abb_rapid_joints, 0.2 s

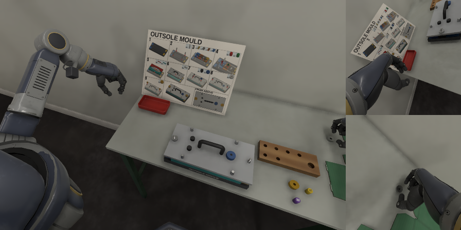R joints 45 75 -88 29 101 -45 -33, 671 -457 21, 0 0 -100, 99 14 0, 19, tips 17 23 106, 17 71 107, 6 44 74, -10 40 66, -21 39 60. L joints 72 65 -54 79 84 -92 -47, 486 401 163, 0 0 -100, -71 71 0, 24, tips 15 -27 125, 23 -66 125, 7 -66 125, -10 -40 66, -21 -39 59. Torso joints 569. Base. Camera 106 26 606, 60 22 -77, 34 -94 0
T_ROB_R: MoveAbsJ [45.3,74.8,-88.1,29.4,100.5,-44.5,-33.0], vmax, fine, tool0;
T_ROB_R: g_MoveTo 19.2;
T_ROB_R: Set_thumb [16.8,23.0,106.5];
T_ROB_R: Set_index [16.9,70.9,107.4];
T_ROB_R: Set_middle [6.2,43.5,74.1];
T_ROB_R: Set_ring [-9.9,40.3,66.2];
T_ROB_R: Set_little [-21.1,38.9,59.6];
T_ROB_L: MoveAbsJ [71.6,64.5,-54.5,79.3,84.1,-91.5,-46.7], vmax, fine, tool0;
T_ROB_L: g_MoveTo 23.7;
T_ROB_L: Set_thumb [14.9,-27.3,124.9];
T_ROB_L: Set_index [23.3,-65.9,125.5];
T_ROB_L: Set_middle [6.5,-66.2,125.1];
T_ROB_L: Set_ring [-9.7,-39.8,65.8];
T_ROB_L: Set_little [-21.0,-39.4,59.4];
Set_torso [569.2];
Set_base [0.0,0.0,0.0];

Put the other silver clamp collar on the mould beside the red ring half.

T_ROB_R: MoveAbsJ [45.5,74.8,-88.2,29.8,100.3,-44.4,-32.6], vmax, fine, tool0;
T_ROB_R: Set_thumb [16.2,22.6,106.5];
T_ROB_R: Set_index [17.6,70.1,108.1];
T_ROB_R: Set_middle [6.2,43.4,73.3];
T_ROB_R: Set_ring [-10.0,40.5,65.7];
T_ROB_R: Set_little [-20.9,38.8,59.7];
T_ROB_L: g_MoveTo 23.9;
T_ROB_L: Set_thumb [15.2,-26.6,124.8];
T_ROB_L: Set_middle [6.5,-66.3,125.0];
T_ROB_L: Set_ring [-9.8,-39.9,65.9];
T_ROB_L: Set_little [-21.5,-39.4,58.7];
Set_base [0.1,0.0,0.0];
